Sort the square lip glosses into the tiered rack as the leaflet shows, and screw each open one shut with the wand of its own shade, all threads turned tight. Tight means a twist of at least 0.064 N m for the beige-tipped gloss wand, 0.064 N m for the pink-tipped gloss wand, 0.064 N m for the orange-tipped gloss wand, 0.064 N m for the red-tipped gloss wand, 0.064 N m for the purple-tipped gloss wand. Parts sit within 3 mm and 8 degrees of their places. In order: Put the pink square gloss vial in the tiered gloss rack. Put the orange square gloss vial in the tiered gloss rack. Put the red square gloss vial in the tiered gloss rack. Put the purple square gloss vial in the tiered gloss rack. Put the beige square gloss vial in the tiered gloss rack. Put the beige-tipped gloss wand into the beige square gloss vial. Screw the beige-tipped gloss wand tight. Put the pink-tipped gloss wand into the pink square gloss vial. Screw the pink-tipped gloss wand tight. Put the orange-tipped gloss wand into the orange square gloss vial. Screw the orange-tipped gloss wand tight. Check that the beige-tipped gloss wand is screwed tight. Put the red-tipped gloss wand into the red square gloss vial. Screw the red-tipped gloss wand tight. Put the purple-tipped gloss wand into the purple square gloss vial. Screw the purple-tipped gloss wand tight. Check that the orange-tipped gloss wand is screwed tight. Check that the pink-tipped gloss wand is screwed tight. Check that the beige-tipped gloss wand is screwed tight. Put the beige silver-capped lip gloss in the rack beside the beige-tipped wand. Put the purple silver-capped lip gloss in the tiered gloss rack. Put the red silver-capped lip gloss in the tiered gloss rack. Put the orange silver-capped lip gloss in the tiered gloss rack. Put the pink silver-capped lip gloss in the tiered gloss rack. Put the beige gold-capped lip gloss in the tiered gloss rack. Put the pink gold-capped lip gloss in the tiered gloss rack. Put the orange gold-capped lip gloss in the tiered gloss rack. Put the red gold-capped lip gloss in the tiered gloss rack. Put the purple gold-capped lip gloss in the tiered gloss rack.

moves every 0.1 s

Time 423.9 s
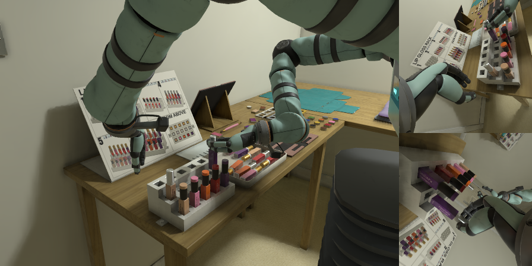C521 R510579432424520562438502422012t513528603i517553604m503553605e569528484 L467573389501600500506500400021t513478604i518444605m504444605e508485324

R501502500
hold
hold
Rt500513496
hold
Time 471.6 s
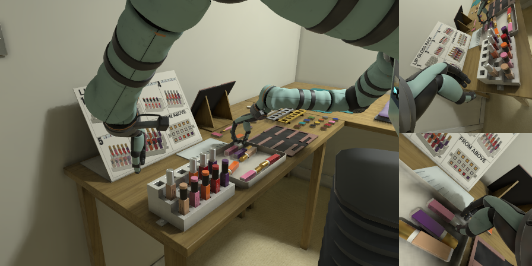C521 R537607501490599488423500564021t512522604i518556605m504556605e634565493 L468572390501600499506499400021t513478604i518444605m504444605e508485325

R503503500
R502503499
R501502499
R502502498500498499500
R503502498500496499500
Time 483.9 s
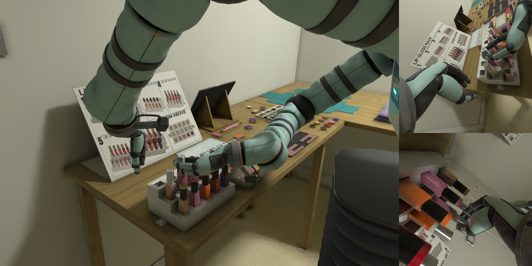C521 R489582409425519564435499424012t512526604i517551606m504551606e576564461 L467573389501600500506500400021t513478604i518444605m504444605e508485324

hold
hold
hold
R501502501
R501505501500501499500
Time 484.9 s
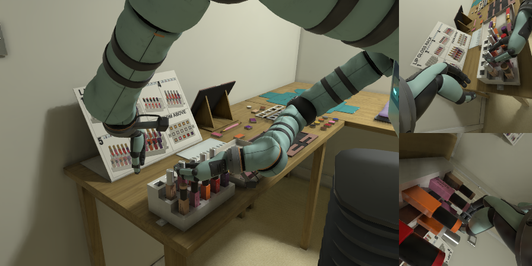C521 R490586409426520564434500425012t513526604i517551606m504551606e577565460 L467573389501600500506500400021t513478604i518444605m504444605e508485324

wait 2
Rt501509497i500494498m500497498
Rt499500500i500499500m500499500
Rt500499500i500501500m500501500
Rt500499500i500502500m500502500
Rt500499500i500502500m500503500
Rt500498500i500503500m500503500
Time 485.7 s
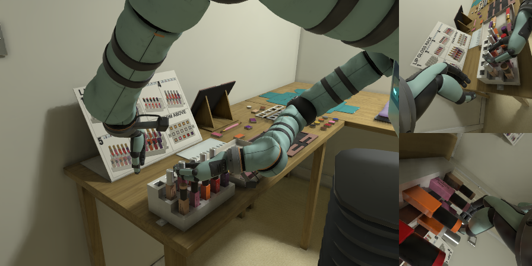C521 R490586409426520564434500425017t513524604i518553606m504554606e577565460 L467573389501600500506500400021t513478604i518444605m504444605e508485324

Rt500496500i500505500m500504500
Rt500497500
Rt500499500
hold
Ri500500499
hold
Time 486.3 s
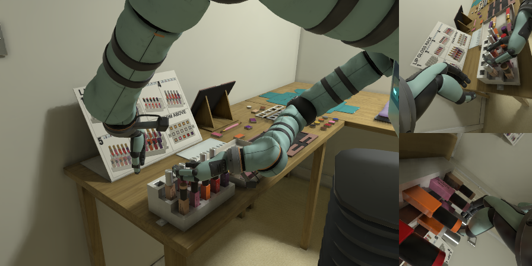C521 R490586409426520564434500425024t513521604i518558605m504557606e577565460 L467573389501600500506500400021t513478604i518444605m504444605e508485324

hold
hold
R502495500
R502492500e497495503
R502487500499500500500
R503483500
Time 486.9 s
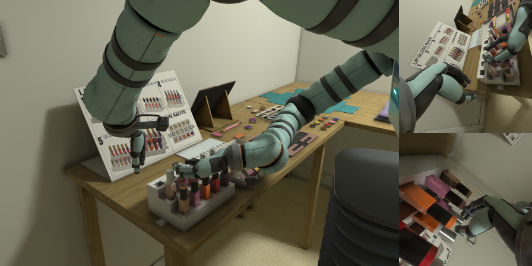C521 R490583409426521564434499425024t513521604i518558605m504557606e576564461 L467573389501600500506500400021t513478604i518444605m504444605e508485324

R507483505499501500500
R512485511497503500500t500501500i500499501m499499500
R519487521494507500500t500503499i500499500m499498499
R525489530492509500500t501509498i500496499m500496499e521511516
R528491533491510500500t500501500i500499500m500499500
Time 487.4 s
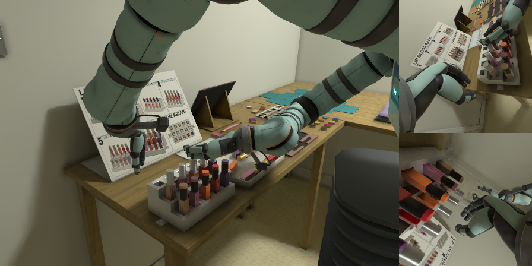C521 R498576417432527568428494431019t513525604i518556605m503555605e582567467 L467573389501600500506500400021t513478604i518444605m504444605e508485324

R529492534491511500500t500498501
R529492534491511500500e528510514
R527493533491511499500m500501500
R522497529490512499500
R517501525489513500500
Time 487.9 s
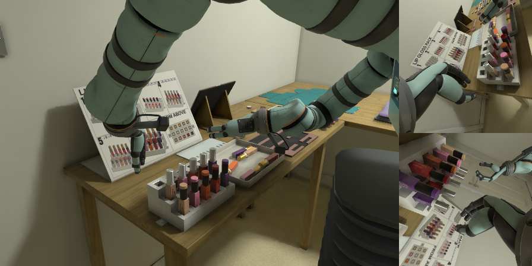C521 R513573436447542574416484448021t513523605i518557605m503556605e598573474 L467572389501600500506500400021t513478604i518444605m504444605e508485324

R513504521489514500500
R511505518488515499500
R511505518488515499500e511511488
R511506518488514499500
R510506519488514500500
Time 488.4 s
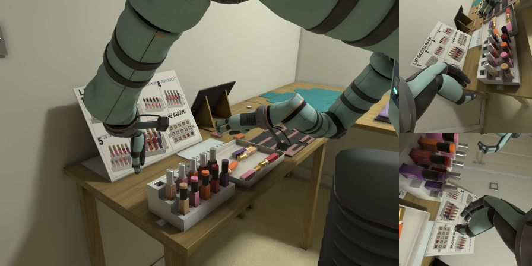C521 R519577447468560573405476477021t513523605i518557605m503556605e606580468 L467573389501600500506500400021t513478604i518444605m504444605e508485325

R510506519488514500500
R511505519488514499500
R511505519488514499500
R511505519488514499500
R510505519488514499500
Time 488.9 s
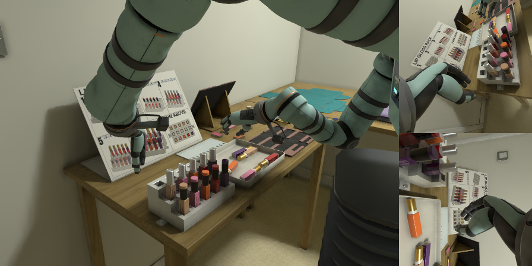C521 R526582457487577562403476509021t513523605i518557605m503556605e612585459 L467573389501600500506500400021t513478604i518444605m504444605e508485325

R510506519488514499500e503504488
R510508519488513499500
R509511518488513500500e502502497
R508514516488514500500e500501500
R508514516488514499500e500499502
